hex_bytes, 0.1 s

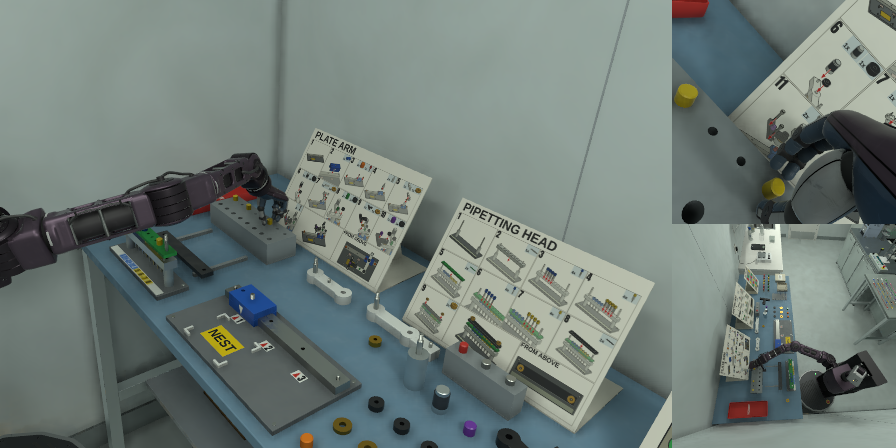R -122 726 1429, 0 100 0, 67 0 74, 26, tips 13 20 104, 20 58 105, 5 58 106, -8 34 55, -17 33 50. Base. Camera 800, 3 45 89, 100 -7 0

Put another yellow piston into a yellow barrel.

800800800800800800CF1800800800800800800800800800800800800800800800800800800
